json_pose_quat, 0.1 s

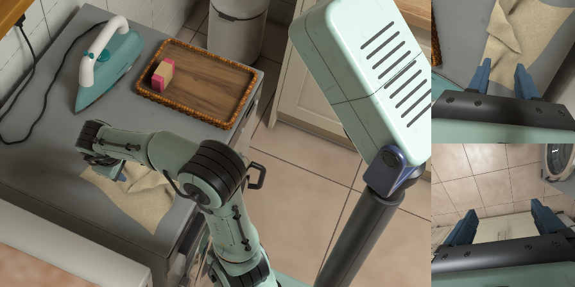R 295 -105 265, 0 0 -100, 0 100 0, 94. L 56 504 107, 31 -3 -95, -95 -1 -31, 43. Camera -514 88 1354, 49 17 -85, 41 -91 5
{"right": {"position": [0.295, -0.105, 0.265], "rotation": [0.000, 0.000, 1.000, 0.000], "gripper": 0.094}, "left": {"position": [0.056, 0.504, 0.107], "rotation": [0.099, -0.699, 0.698, -0.124], "gripper": 0.043}}

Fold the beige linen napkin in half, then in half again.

{"right": {"position": [0.295, -0.105, 0.266]}, "left": {"position": [0.057, 0.503, 0.108], "rotation": [0.096, -0.700, 0.697, -0.122], "gripper": 0.046}}
